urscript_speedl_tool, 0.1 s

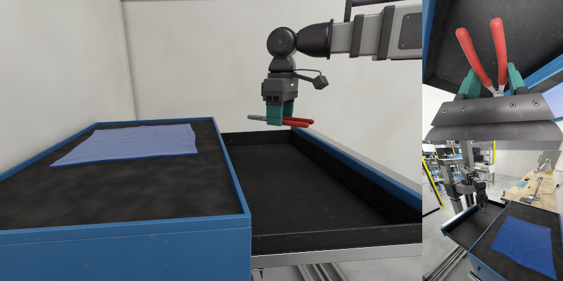R 175 133 622, 0 100 0, -63 0 -77, 52. Base. Camera 1156, -1 29 96, 100 4 0

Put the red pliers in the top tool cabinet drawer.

speedl(in_tool([0.000, -0.001, 0.015, 0.00, 0.00, 0.00]), a=5)
rq_move(141)
set_base([0.000, 0.000, 0.00])
